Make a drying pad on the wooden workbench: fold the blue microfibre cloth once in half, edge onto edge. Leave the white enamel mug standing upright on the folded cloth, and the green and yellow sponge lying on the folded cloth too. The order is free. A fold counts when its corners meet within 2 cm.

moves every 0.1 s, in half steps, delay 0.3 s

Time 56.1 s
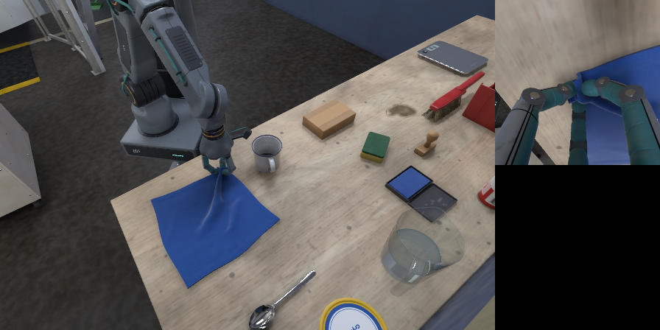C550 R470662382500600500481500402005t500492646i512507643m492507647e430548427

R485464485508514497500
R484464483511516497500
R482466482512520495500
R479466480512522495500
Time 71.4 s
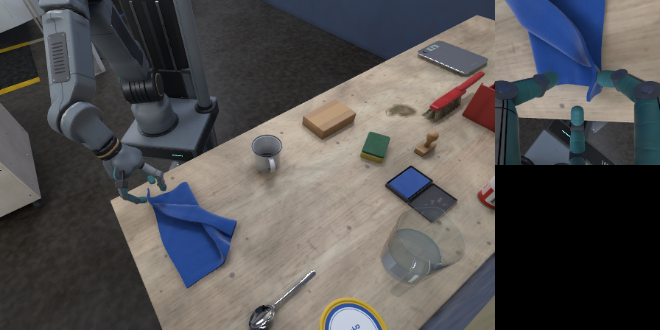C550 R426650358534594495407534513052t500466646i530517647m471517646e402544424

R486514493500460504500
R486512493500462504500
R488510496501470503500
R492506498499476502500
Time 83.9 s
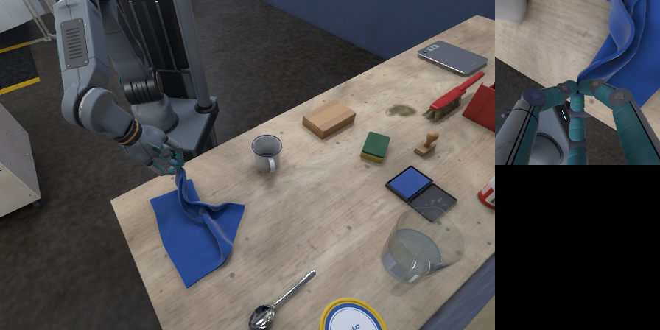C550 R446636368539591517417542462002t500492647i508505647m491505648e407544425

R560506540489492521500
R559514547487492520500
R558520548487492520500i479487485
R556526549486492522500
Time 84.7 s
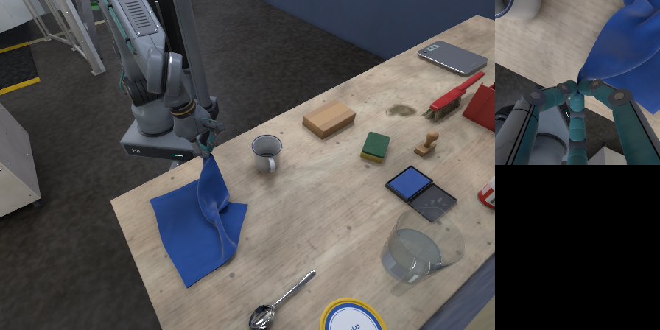C550 R463637380515598508415517451002t500492647i508505647m491505648e415542435

R535554536488494519500
R531556532489494517500
R524548524491496513500
R515538519494496511500
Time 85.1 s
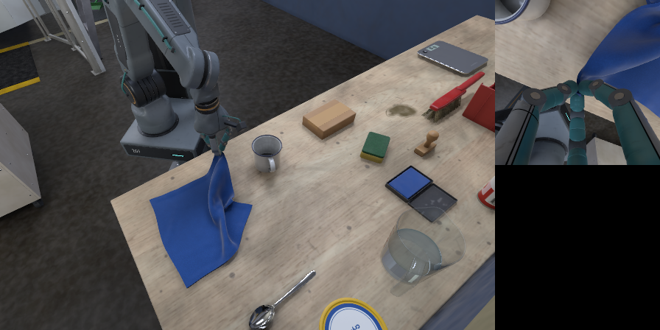C550 R471645387502600501416502446002t500492647i508505647m491505648e421543436

R507522513
R501510507498498504500
R499502502
hold
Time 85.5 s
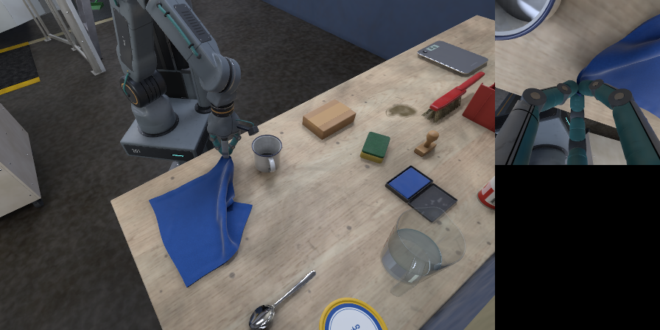C550 R475652391494600496417493445002t500492647i508505647m491505648e428545436

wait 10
R496498500
R493490496502502496500
R488482494504502493500
R479468489507502486500
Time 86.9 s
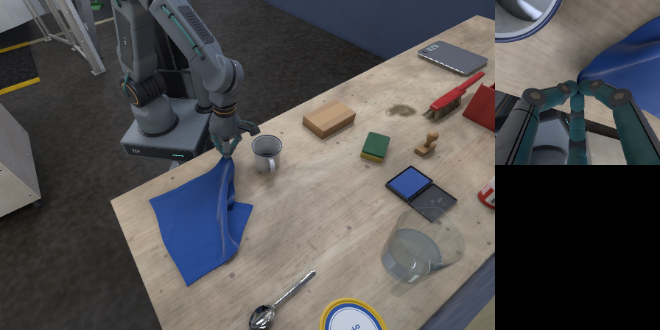C550 R475653392493600495418491444002t500492647i508505647m491505648e430545435

R468458483512502481500
R458450476515504476500
R450450470517506475500
R447454463519506472500
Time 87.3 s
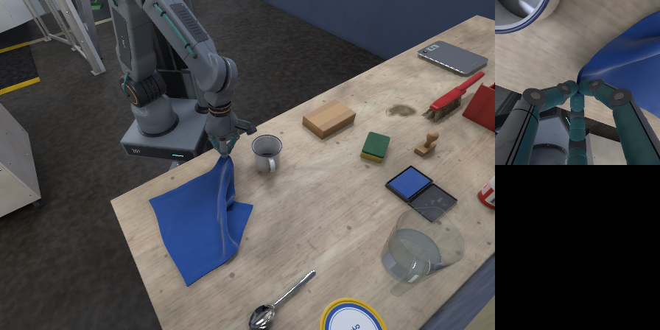C550 R473650390497600498417496445002t500492647i508505647m491505648e427544436

R443458462520506470500
R440462460518506469500
R437464461517506468500
R435468460518506466500
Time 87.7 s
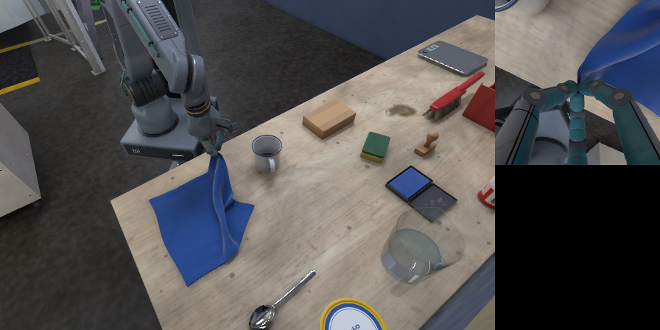C550 R466643386512599507416514448002t500492647i508505647m491505648e419542436

R434474459519504467500
R434484459519504467500
R434494457519504467500
R432506458518506466500
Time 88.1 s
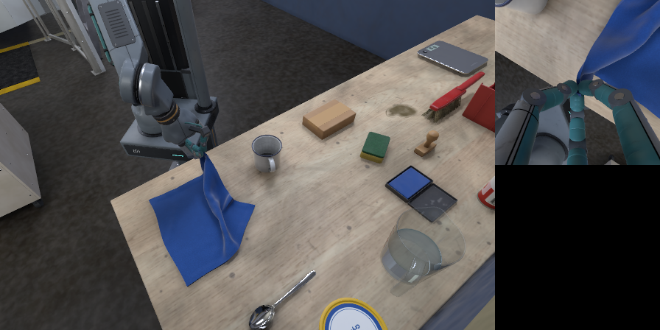C550 R458638381527595515418531452002t500492647i508505647m491505648e412541434

R430516457518506466500
R429522459518506466500
R430528461518506466500
R433532463518506466500
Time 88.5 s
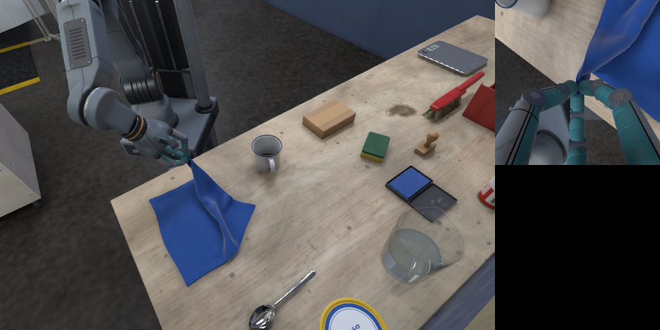C550 R447636373547585525425553459002t500492647i508505647m491505648e407543426

R437536465516504465500
R442540468515504467500
R447544472513504471500
R450550474512504472500
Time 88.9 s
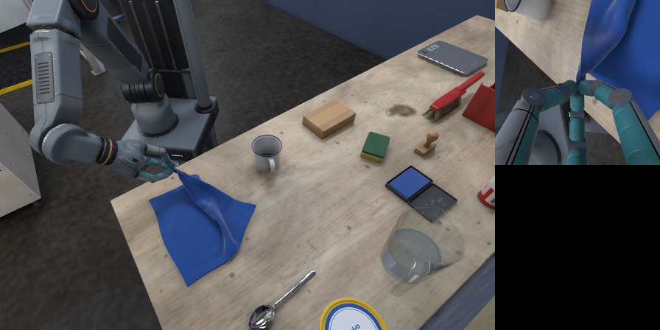C550 R437641367562572531436570468002t500492647i508505647m491505648e400549414

R454554476513504475500
R459556479512504477500
R464556483511504479500
R472548485507504481500
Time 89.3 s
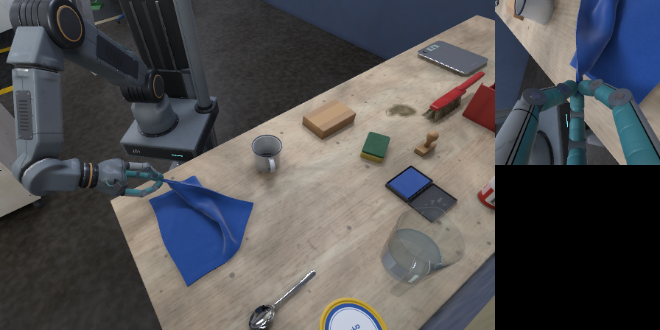C550 R429648362574558534448582475002t500492647i508505647m491505648e392557401

R477538488506502485500
R486522493
hold
hold
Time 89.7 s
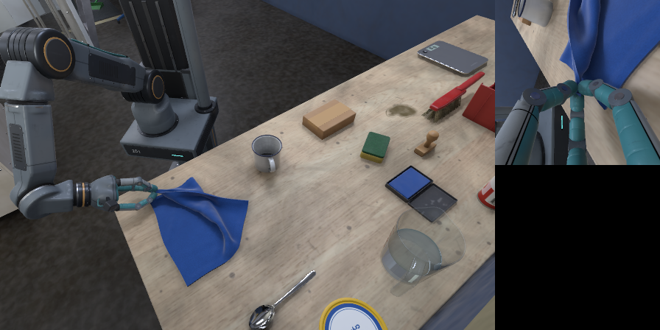C550 R423656359581546536458589481002t500492647i508505647m491505648e385568390

hold
hold
hold
R501498503
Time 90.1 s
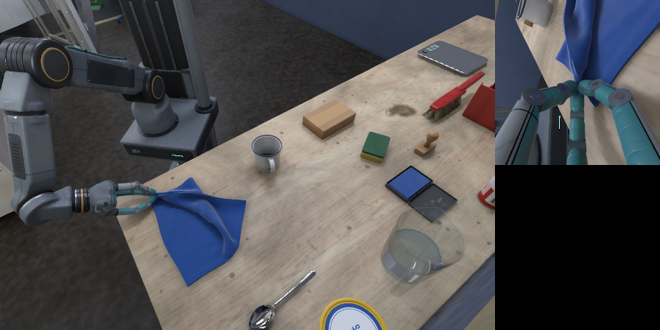C550 R422658359582544536460590482002t500492647i508505647m491505648e383572387

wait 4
R499500502
R496504503
R495506504
R495506504
hold
hold
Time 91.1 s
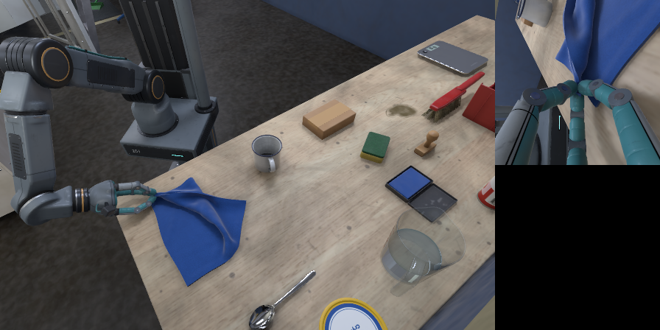C550 R422658359582544536460590482002t500492647i508505647m491505648e383572387

hold
hold
Rm521488485
Rt500511493i486492490m515492490
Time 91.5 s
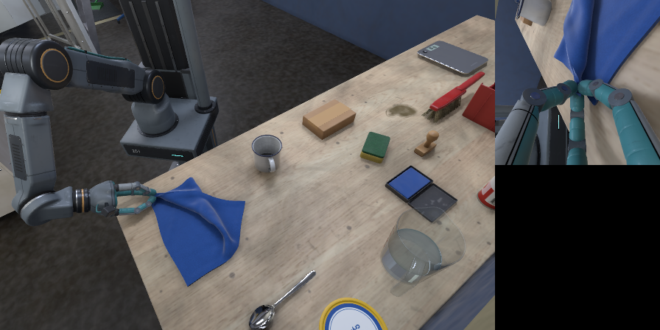C550 R422659359582544536460590482002t500492647i508505647m491505648e382572387

Rt500498497i500499496m501500496
Rt500489499i509505499m492505499
Rt500488500i510506500m490506500
Rt500489501i511506501m490507501
Rt500496501i505503501m495503501
Rt500499500m499501500
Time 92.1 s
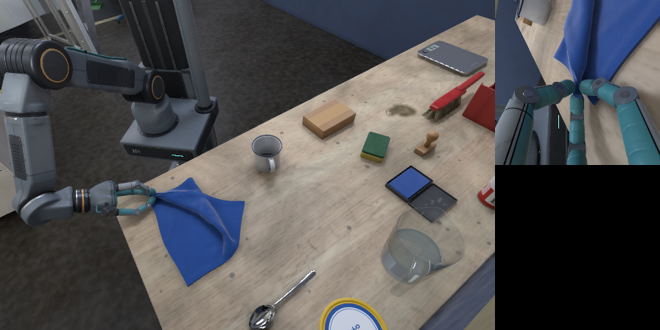C550 R422659359582544536460590482011t500485646i512507645m488506646e382572387

Rt500501500
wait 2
R489492494499500502500
R480484487498500504500
R473472482495500509500
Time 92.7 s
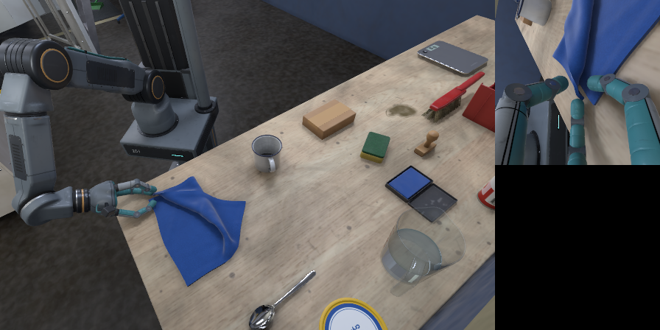C550 R422659359582544536460590482027t500479647i519511647m481511647e382572387

R479460480493500517500
R493446478489498526500
R511436479485496533500
R528436481482496538500
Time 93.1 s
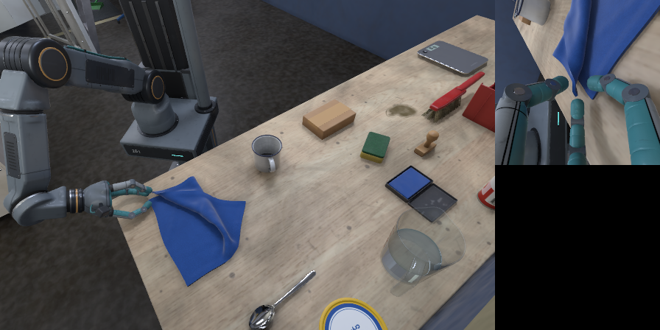C550 R419657357581547536458588481027t500479647i519511647m481511647e382571388

R539444486480494539500
R550456490480494539500
R561468491480494539500
R573476493480492539500
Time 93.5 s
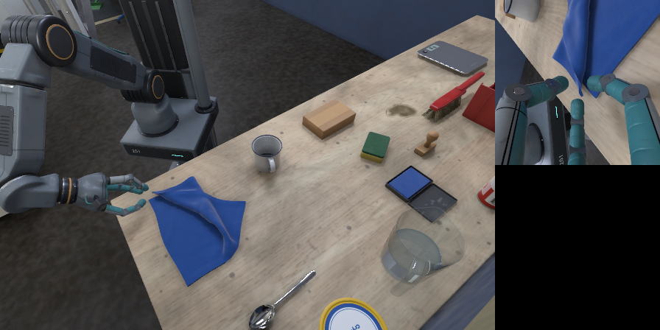C550 R420648353570563533443578473026t500479647i519511647m481511647e387563394

R586482495479492536500
R596486493479492536500
R603488493479492536500
R606490492479492536500
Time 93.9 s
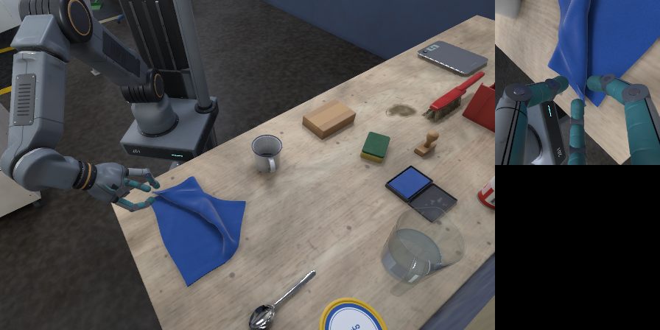C550 R428644352556578528431562464026t500479647i519511647m481511647e397556402

R607490490479492536500
R605492489477494535500
R600498489478494534500
R593512490479494532500
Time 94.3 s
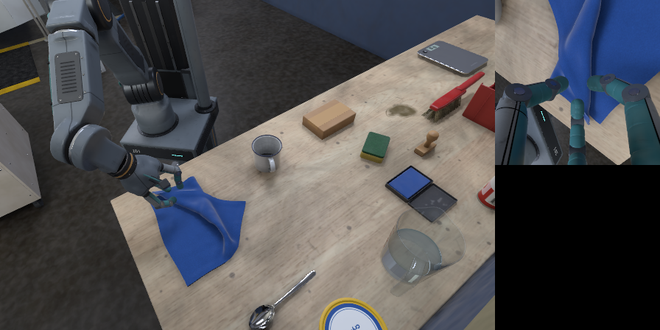C550 R443643350537591521422542455026t500479647i519511647m481511647e409553408

R586526491481494528500
R579538491483496525500
R572544492484496523500
R557540494486496518500
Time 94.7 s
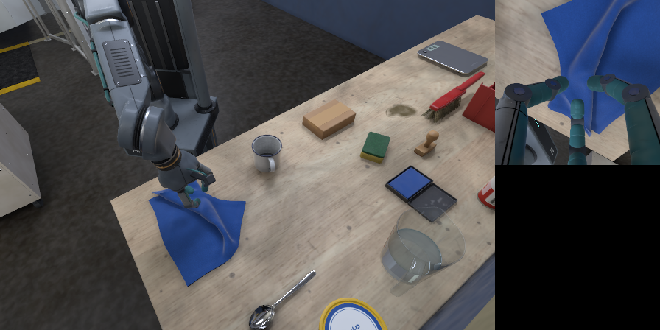C550 R459643348518598511417521448026t500479647i519511647m481511647e420554410

R544534494490498515500
R527520496
hold
hold
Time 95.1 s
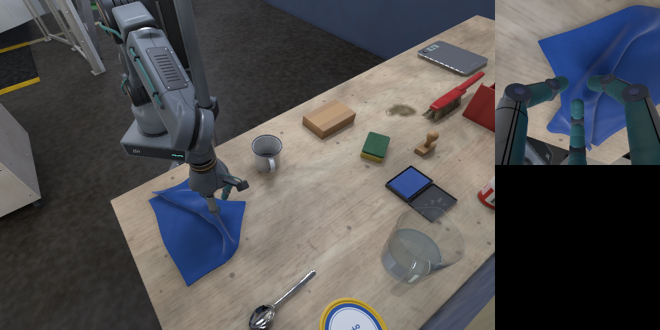C550 R472650346503600502417503444026t500479647i519511647m481511647e431558408

hold
hold
Rt500493500i496498501m504498501
Rt500488502
Rt500488502
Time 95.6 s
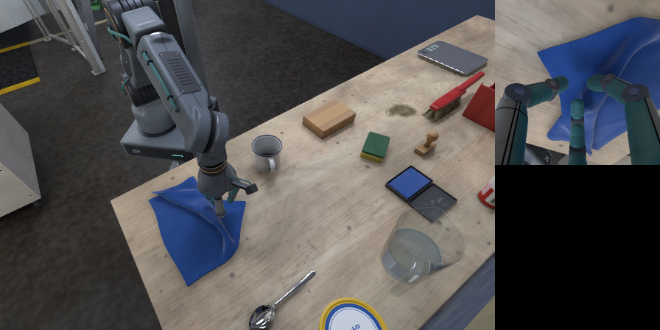C550 R474652346500600500417500444026t500479647i519511647m481511647e434560407

Rt500487502i496497500m504497500
Rt500488501i495497500m505497500
Rt500489500i495497499m505497499
Rt500490500i495497499m505497499
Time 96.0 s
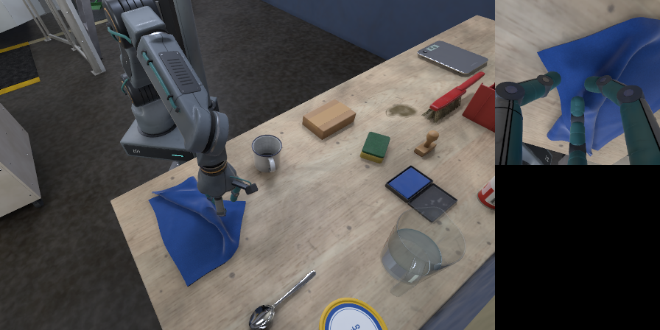C550 R474652346500600500417500444029t500468649i515509648m485509648e434560407

Rt500490499
Rt500490499
Rt500491499
Rt500491498
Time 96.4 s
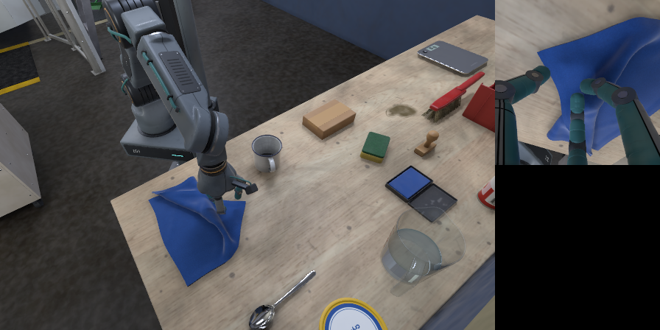C550 R474652346500600500417500444030t500454649i510506647m490505647e434560407

hold
hold
hold
hold
